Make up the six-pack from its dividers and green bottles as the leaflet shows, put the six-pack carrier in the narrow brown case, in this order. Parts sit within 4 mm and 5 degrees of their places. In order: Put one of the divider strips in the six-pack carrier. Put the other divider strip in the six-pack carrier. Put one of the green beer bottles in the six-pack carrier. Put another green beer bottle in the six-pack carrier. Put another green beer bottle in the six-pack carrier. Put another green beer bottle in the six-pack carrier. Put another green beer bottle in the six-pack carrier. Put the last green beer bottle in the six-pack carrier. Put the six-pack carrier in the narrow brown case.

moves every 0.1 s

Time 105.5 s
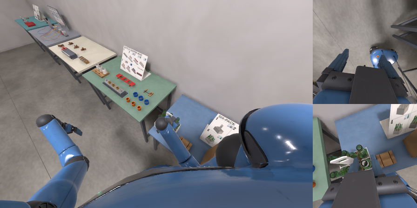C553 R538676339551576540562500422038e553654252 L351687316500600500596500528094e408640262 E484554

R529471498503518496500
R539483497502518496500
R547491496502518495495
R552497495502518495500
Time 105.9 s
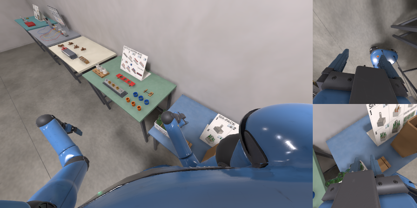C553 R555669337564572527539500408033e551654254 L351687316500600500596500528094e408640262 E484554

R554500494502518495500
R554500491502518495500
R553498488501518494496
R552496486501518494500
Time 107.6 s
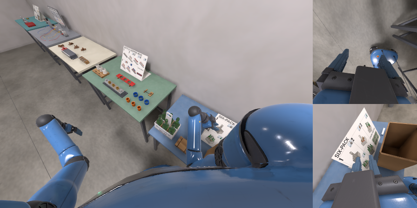C553 R604668324579559483479500402026e547654257 L350686316500600500596500528094e408640263 E484554

B511512492
B514516490
B518520487
B521523484
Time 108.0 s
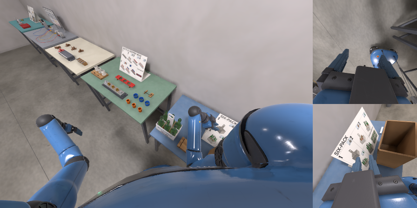C553 R604668324579559483479500402026e546654258 L350686316500600500596500528094e407640264 E484554

B524526482
B526529481
B530532479
B532535477
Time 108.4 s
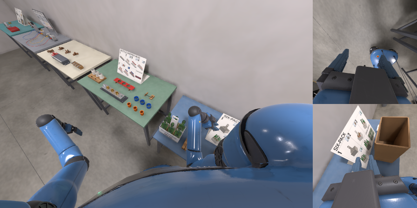C553 R604668324579559483479500402026e545654258 L350686316500600500596500528094e406640265 E484554

B534537475
B535539474
B537540473
B539542472
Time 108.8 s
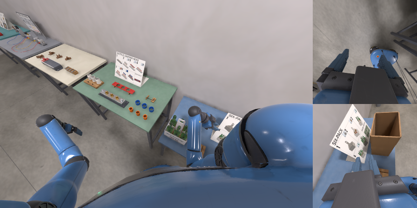C553 R604668324579559483479500402026e546654258 L351687316500600500596500528094e406640265 E484554

B540542471
B539543471
B539543471
B540542471
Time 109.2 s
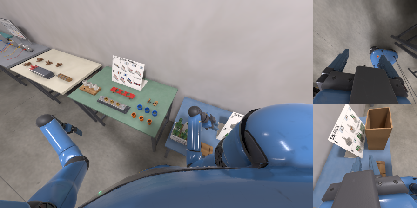C553 R604668323579559483479500402026e548654257 L351687316500600500596500528094e408640262 E484554

B539542472
B537541473
B536539473
B535537474
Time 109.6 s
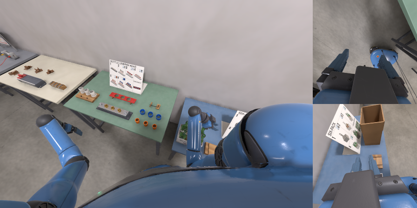C553 R604668324579559483479500402026e548654257 L351687316500600500596500528094e409640263 E484554

B533536476
B531534478
B528531480
B525527482
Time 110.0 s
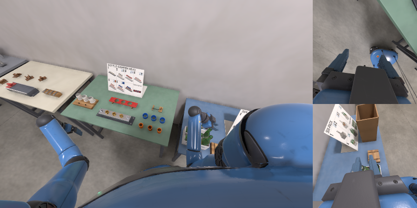C553 R604668323579559483479500402026e548654257 L351687316500600500596500528094e409640262 E484554

B522524484
B519521486
B515517488
B511513491
